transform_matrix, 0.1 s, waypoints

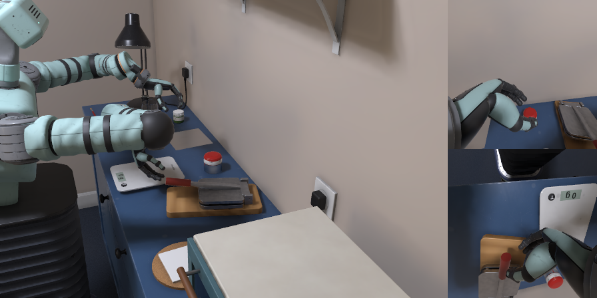R 435 -128 102, 64 -65 -41, -5 50 -86, 42, tips 13 12 105, 17 66 105, 3 67 105. L 525 32 238, 19 -65 -73, -97 -24 -4, 36, tips 13 -15 105, 18 -64 105, 3 -64 105. Camera 167 -1284 783, 33 82 -46, 93 -37 1
right matrix: -0.769 -0.051 0.637 0.435 -0.571 0.501 -0.650 -0.128 -0.286 -0.864 -0.415 0.102; gripper: 0.042; thumb: 0.013 0.012 0.105; index: 0.017 0.066 0.105; middle: 0.003 0.067 0.105
left matrix: 0.150 -0.971 0.188 0.525 -0.718 -0.237 -0.654 0.032 0.680 -0.037 -0.733 0.238; gripper: 0.036; thumb: 0.013 -0.015 0.105; index: 0.018 -0.064 0.105; middle: 0.003 -0.064 0.105

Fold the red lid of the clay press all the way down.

right matrix: -0.771 -0.052 0.634 0.416 -0.570 0.502 -0.651 -0.107 -0.284 -0.863 -0.417 0.132; thumb: 0.014 0.013 0.105
left matrix: 0.148 -0.971 0.189 0.525 -0.714 -0.237 -0.658 0.032 0.684 -0.037 -0.729 0.238; thumb: 0.013 -0.016 0.105
